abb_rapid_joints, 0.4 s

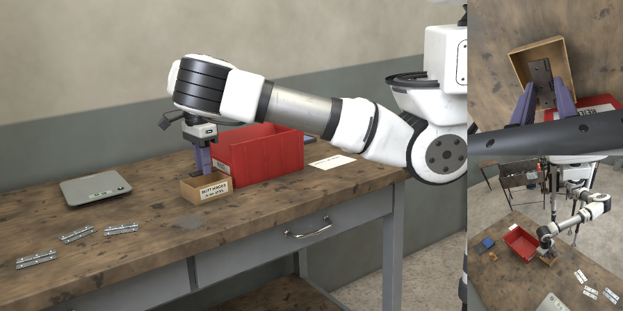R joints -17 110 97 90 70 83 -117, 728 -259 75, 0 0 -100, 72 -69 0, 26. Torso joints 629. Camera 342 683 413, 29 -91 -29, -96 -28 -9
MoveAbsJ [-17.2,110.1,97.2,89.9,69.9,83.4,-116.5], vmax, fine, tool0;
g_MoveTo 25.8;
Set_torso [629.1];

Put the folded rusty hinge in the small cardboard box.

MoveAbsJ [-17.0,110.1,97.8,90.1,69.9,82.7,-119.8], vmax, fine, tool0;
g_MoveTo 23.0;
